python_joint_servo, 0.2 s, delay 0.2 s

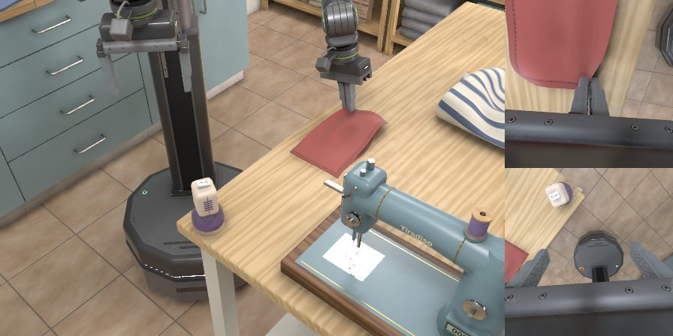R joints 59 -20 59 -5 -115 27, 597 51 278, 0 0 -100, 0 -100 0, 110. L joints -15 33 102 23 -78 -40, 333 451 21, 15 14 -98, -69 -70 -21, 3. Torso joints 932. Camera 1345 202 752, -74 1 -67, 5 100 -4
right.servo_j([1.026, -0.347, 1.033, -0.086, -2.012, 0.467])
right.gripper.move(0.110)
left.servo_j([-0.256, 0.571, 1.785, 0.402, -1.363, -0.702])
left.gripper.move(0.003)
torso.move(0.932)

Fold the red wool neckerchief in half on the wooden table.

right.servo_j([1.024, -0.347, 1.038, -0.087, -2.015, 0.466])
left.servo_j([-0.297, 0.533, 1.839, 0.296, -1.329, -0.681])
left.gripper.move(0.000)
